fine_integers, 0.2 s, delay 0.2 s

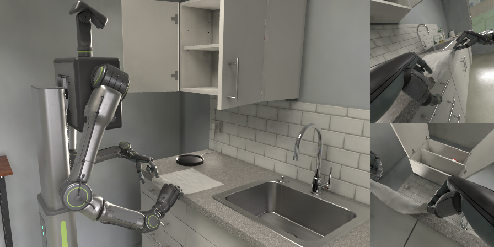R 377 -234 924, 87 36 -34, 31 12 94, 0, tips 17 47 149, 20 60 149, 7 53 75, -12 51 67, -26 49 61. L 389 59 904, 4 -53 -84, -57 68 -46, 48, tips 17 -12 148, 18 -102 149, 7 -52 89, -12 -48 79, -25 -46 71. Camera -367 -1329 1530, 57 80 -20, 81 -58 0
37732,-23409,92406,12020,17841,12585,0,1741,4744,14865,2025,6046,14922,738,5321,7483,-1202,5128,6671,-2607,4948,6063,38904,5931,90354,8897,-27607,8208,4780,1736,-1154,14832,1814,-10201,14927,744,-5227,8856,-1181,-4767,7894,-2505,-4641,7071

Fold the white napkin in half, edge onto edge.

37790,-23425,92394,12023,17844,12583,0,1947,6152,14401,2213,4850,14462,737,5272,7525,-1211,5152,6669,-2514,4861,6101,39114,5909,90095,8921,-27621,8098,4722,1750,-1151,14832,1791,-9992,14942,744,-5236,8856,-1270,-4779,7867,-2459,-4643,7050
